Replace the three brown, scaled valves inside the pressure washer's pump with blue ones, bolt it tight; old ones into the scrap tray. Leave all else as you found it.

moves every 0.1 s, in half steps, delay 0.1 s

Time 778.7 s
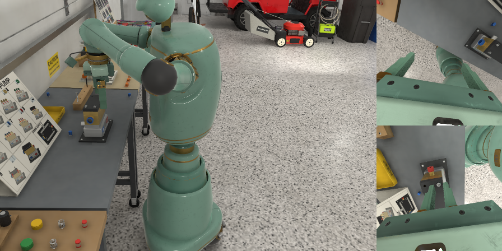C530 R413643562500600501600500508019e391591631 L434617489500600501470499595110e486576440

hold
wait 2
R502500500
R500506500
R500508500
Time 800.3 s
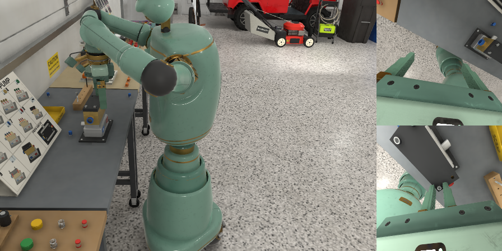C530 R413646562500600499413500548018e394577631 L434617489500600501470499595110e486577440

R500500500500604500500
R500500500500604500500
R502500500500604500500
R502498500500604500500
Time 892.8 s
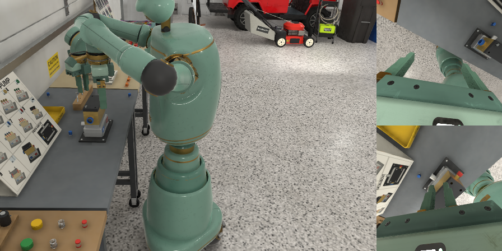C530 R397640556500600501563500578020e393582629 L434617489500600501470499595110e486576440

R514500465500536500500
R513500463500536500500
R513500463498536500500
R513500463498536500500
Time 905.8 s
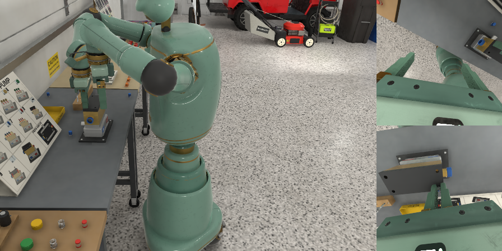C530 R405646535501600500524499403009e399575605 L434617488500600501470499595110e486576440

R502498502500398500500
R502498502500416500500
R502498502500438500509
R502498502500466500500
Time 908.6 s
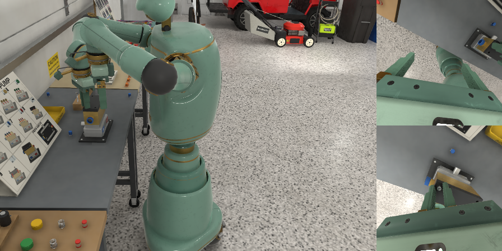C530 R405646534499600500446500584018e397581606 L434617489500600501470499595110e486576440

R500498500500604500500
R502500502500604500500
R502500502500604500500
R500498502500604500500
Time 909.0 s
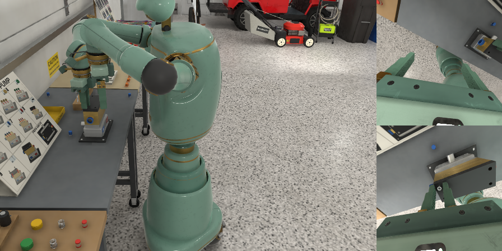C530 R405646534499600500522500597018e397583606 L434617489500600501470499595110e486576440

R500498500500604500500
R502500500500604500500
R502500500500602500500
R502500502500584500500
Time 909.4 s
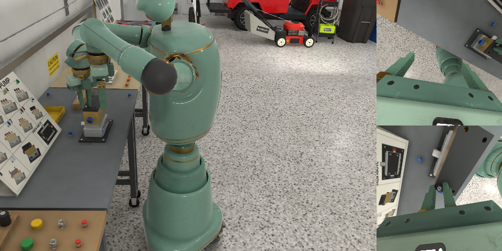C530 R405646534499600500585500552018e396586606 L434617489500600501470499595110e486576440

R500500502500562500500
R500500500500534500500
hold
hold
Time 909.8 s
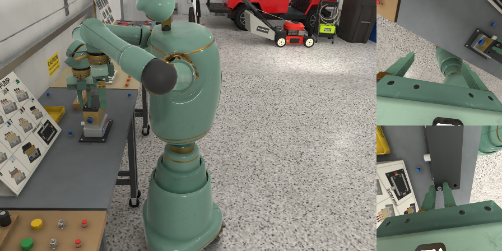C530 R405646534500600501599500516018e396588606 L434617489500600501470499595110e486576440

hold
R502498502500500500489
hold
hold
hold
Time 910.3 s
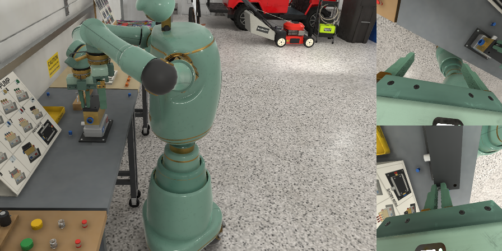C530 R405646535500600501599500516009e396588606 L434617489500600501470499595110e486576440

R502498502500490500500
R502498502500468500500
R502498502500442500500
R502498502500418500500
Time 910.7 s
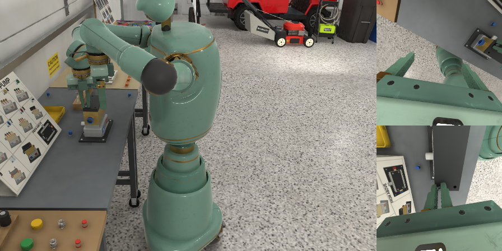C530 R405646535500600501595500532009e396587606 L434617488500600501470499595110e486576440

R502498502500402500500
R502498500500396500500
R502498500500396500500
R502498502500396500500
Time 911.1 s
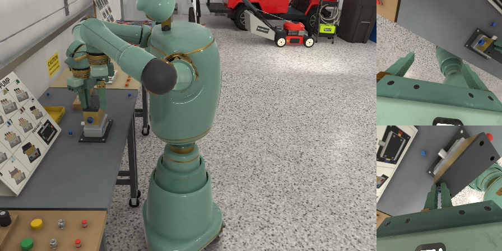C530 R405646534500600500548500588009e396584606 L434617489500600501470499595110e486576440

R500498502500394502500
R500498502500394500500
R500498502500396500500
R500498500500396500500
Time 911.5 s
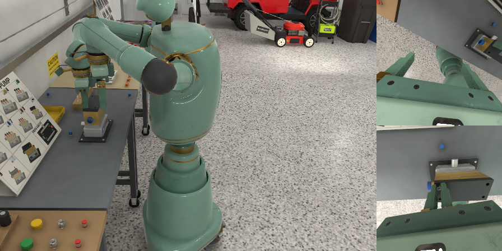C530 R405646534500600500470500596009e397581606 L434617489500600501470499595110e486576440

R500498500500396500500
R500498500498396500500
R500498500498396500500
R500498500500396502500
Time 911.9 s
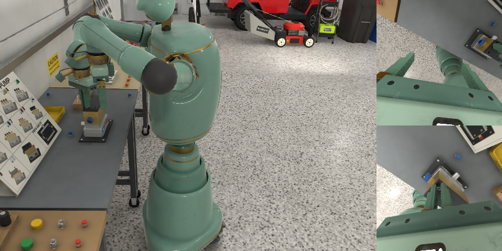C530 R405646535500600499411501546009e398579606 L434617489500600501470499595110e486576440

R500498500500396502500
R500498500500396500500
R500498500500396500500
R500498500498396500500
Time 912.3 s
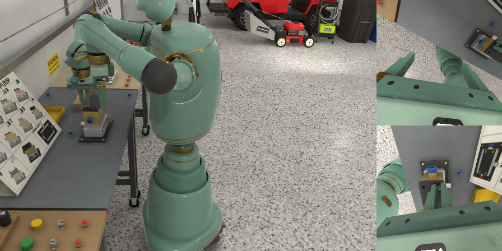C530 R405646535500600499405500468009e399577605 L434617489500600501470499595110e486576440

R500498500498396500500
R500498500500396500500
R500498500500396500500
R500498500500396500500
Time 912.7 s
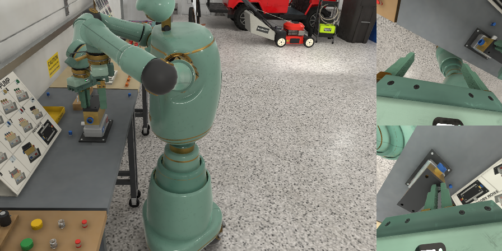C530 R405646535501600499456500410009e399576605 L434617489500600501470499595110e486576440

R502498500500396500500
R502498500500396500500
R502498500500394500500
R502498500500394502500
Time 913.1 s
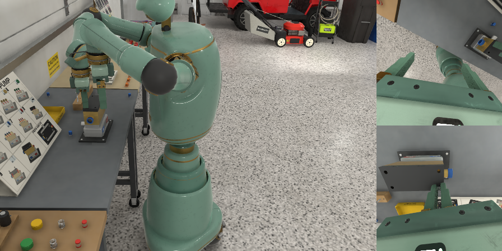C530 R405646535501600500534500406009e400575605 L434617489500600501470499595110e486576440

R502498500498406500500
R502496500500428500500
R502496500500452500508
R502496500500478500500
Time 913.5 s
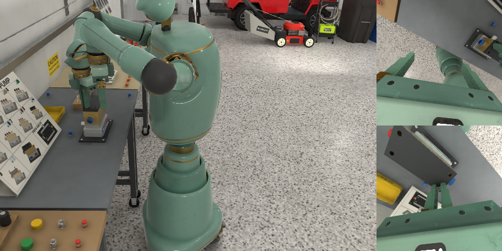C530 R405646535501600501583500444010e400574605 L434617489500600501470499595110e486576440

R500498502
hold
R500500502500512500500
R502500502500532500500
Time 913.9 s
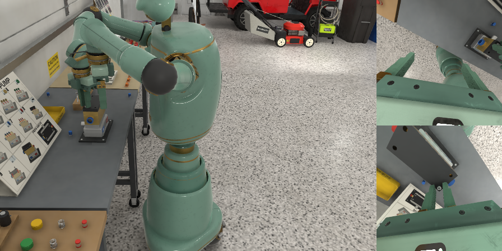C530 R405646535501600501585500448017e400574605 L434617489500600501470499595110e486576440

R502500500500556500500
R500500500500582500500
R500500502500598500500e495510505
R500500502500604500500
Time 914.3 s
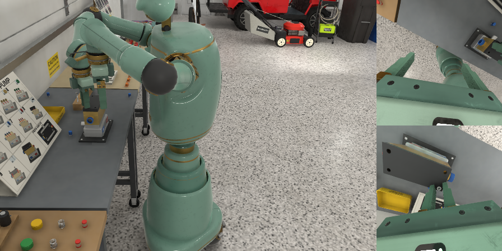C530 R405646535501600500550500413017e400574605 L434617489500600501470499595110e486576440

R500500500500604500500
R502498500500604500500
R502498500500604500500
R500500500500604500500
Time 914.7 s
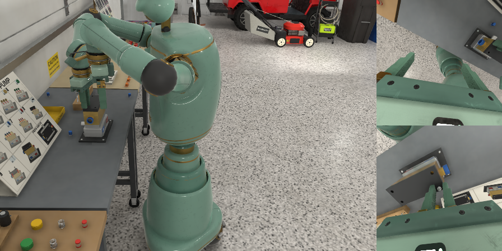C530 R405646535501600500473500404017e399576605 L434617489500600501470499595110e486576440

R500500500500604500500
R500500500500606500500
R500500500500606500500
R502498502500604500500
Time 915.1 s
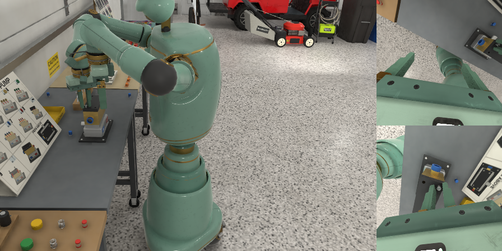C530 R405646534501600499412500452017e399577605 L434617489500600501470499595110e486576440

R502498502500604500500
R500500502500604500500
R500500500500604502500
R500498500500604502500
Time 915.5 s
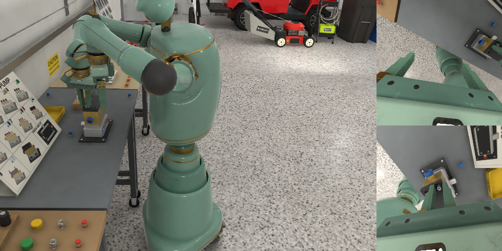C530 R405646535500600499404500529017e398578606 L434617489500600501470499595110e486576440

R502498502500604500500
R500498502500604500500e494516503
R500500502500604500500
R500500500500604500500
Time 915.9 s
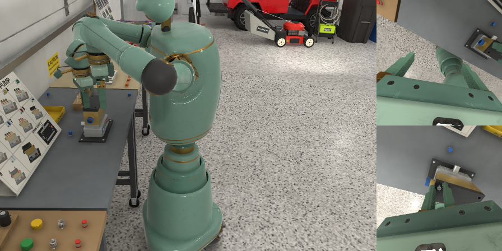C530 R405646535499600500454500589017e397580606 L434617489500600501470499595110e486576440

R500500500500604500500
R502498502500604500500
R502498502500604500500
R502500500500606500500
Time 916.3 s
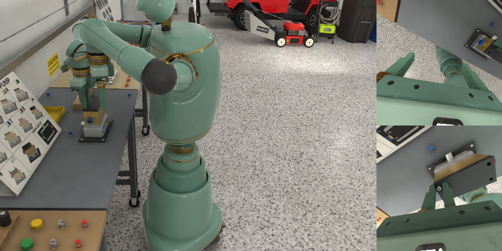C530 R405646535499600500531500595017e397583606 L434617489500600501470499595110e486576440

R500500500500604500500
R502500500500604500500
R500500500500594500500
R500498502500574500500
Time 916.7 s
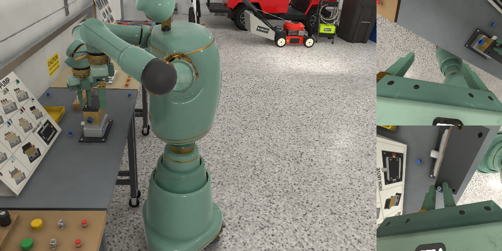C530 R405646535499600500590500544017e396586607 L434617489500600501470499595110e486576440

R500498502500548500500
R502500500500522500500
hold
hold
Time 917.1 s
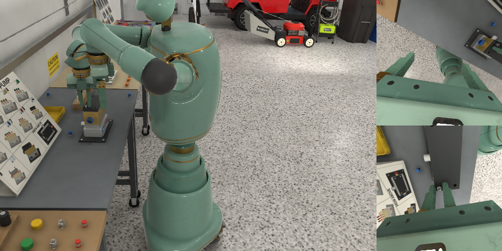C530 R405646535500600501599500515017e395587607 L434617489500600501470499595110e486576440

R500498502
R500498502500498500490
hold
hold
hold
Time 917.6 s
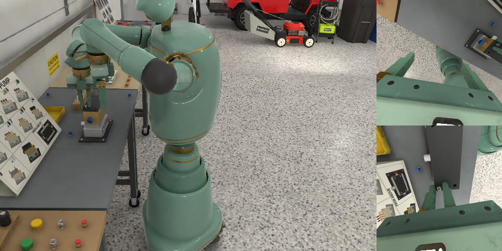C530 R405646535500600501599500516015e395587607 L434617489500600501470499595110e486576440

hold
hold
R500500500500490500500
R502500500500470500500
R502500500500444500500
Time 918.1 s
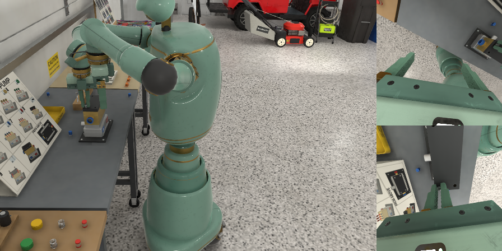C530 R405646535500600501598500519009e396587607 L434617489500600501470499595110e486576440

R502500500500418500500
R502500500500402500500
R502498500500396500500
R502498500500394500500
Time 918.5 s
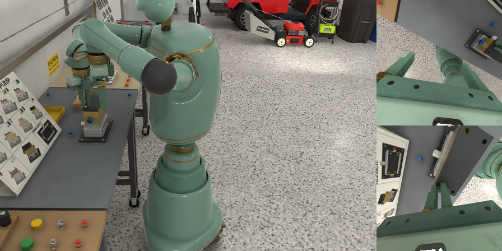C530 R405646535500600500572500569009e396585606 L434617489500600501470499595110e486576440

R502498500500396500500
R502498500500396500500
R502500500500396500500
R502500500498396500500
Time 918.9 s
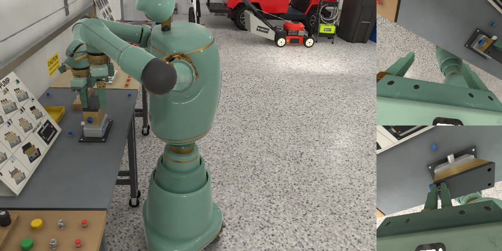C530 R405646534499600500501500600009e397582606 L434617489500600501470499595110e486576440

R502500502498396500500
R502500502500394500500
R502500502500396500500
R502500502500396500500
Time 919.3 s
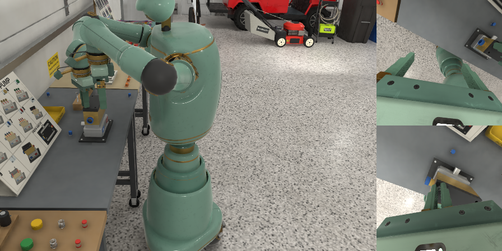C530 R405646534500600499428500570009e398579606 L434617489500600501470499595110e486576440

R502498502500396500500
R502498502500396500500
R502498502500396500500
R502498502500396500500
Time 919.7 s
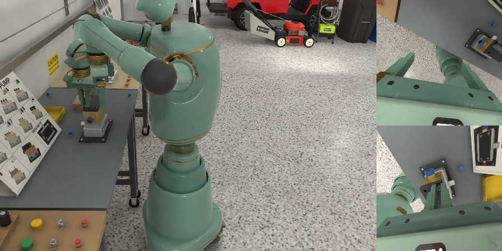C530 R405646534500600499400500498009e398577606 L434617488500600501470499595110e486576440

R500498502500396500500
R500498502500396500500
R500498502500396500500
R500500502500394500500
